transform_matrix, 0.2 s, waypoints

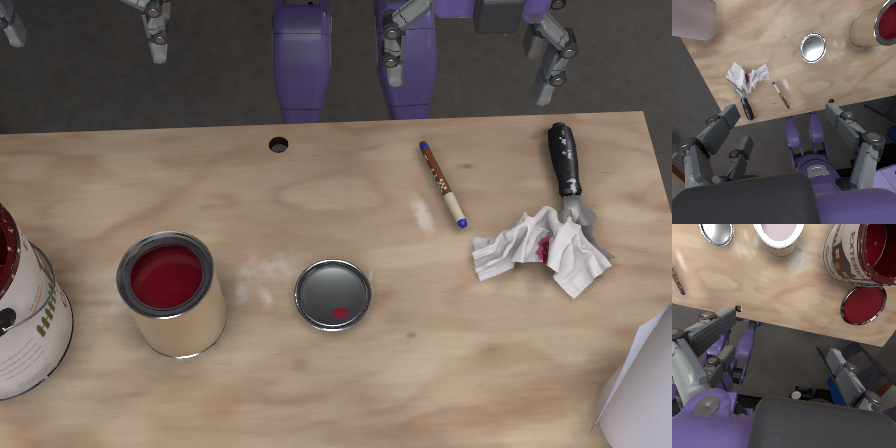R 392 -291 1153, 0 0 -100, 0 -100 0, 128. L 484 66 1193, 0 0 -100, 0 -100 0, 115. Camera 965 -70 1776, -49 2 -87, 4 100 0
right matrix: 1.000 0.001 0.000 0.392 0.001 -1.000 0.000 -0.291 0.000 0.000 -1.000 1.153; gripper: 0.128
left matrix: 1.000 0.002 -0.001 0.484 0.002 -1.000 -0.001 0.066 -0.001 0.001 -1.000 1.193; gripper: 0.115

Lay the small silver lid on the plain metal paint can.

left matrix: 1.000 0.002 0.000 0.486 0.002 -1.000 -0.001 0.060 0.000 0.001 -1.000 1.179; gripper: 0.108
